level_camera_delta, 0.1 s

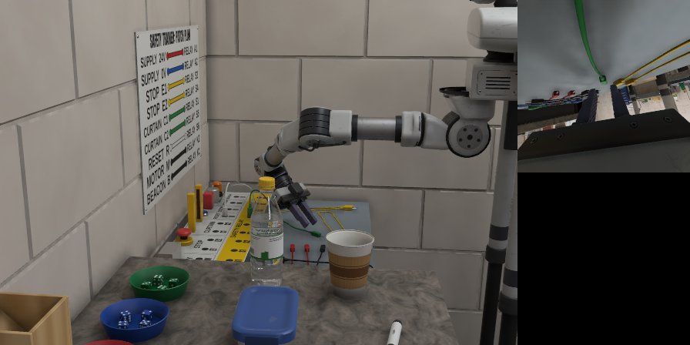R 143 602 1776, 54 61 -58, 73 0 68, 25. Base. Camera 641, 0 25 97, 100 0 0

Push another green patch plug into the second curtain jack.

R511514491500500500500 B500500500
